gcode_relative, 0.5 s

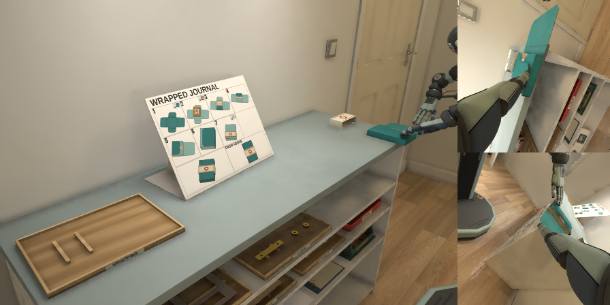R 500 -322 856, 0 0 -100, -3 100 0, 24, tips 47 87 63, 22 118 84, 3 128 86, -15 122 82. L 384 5 875, 4 30 -95, -99 13 0, 25, tips 47 -87 62, 22 -121 81, 4 -129 86, -15 -122 81. Base. Camera -64 1372 1397, 68 -61 -40, -67 -75 0

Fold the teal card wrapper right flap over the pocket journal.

T1 G91 G1 X0.6 Y22.2 Z-32.6 A-0.2 B-0.2 C0.9 S23.9
T2 G91 G1 X0.0 Y0.0 Z0.0 A0.0 B0.0 C0.0 S24.5
T2 M100 (index) 0.5 -1.3 -0.3
